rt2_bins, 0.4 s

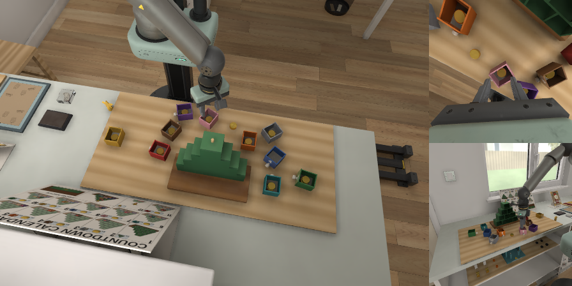R 360 272 79, 0 -1 -100, 61 -79 0, 44. Base. Camera 855 366 819, -45 -7 -89, -18 98 2

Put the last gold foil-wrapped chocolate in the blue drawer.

0 134 188 113 129 128 182 153 128 128 128
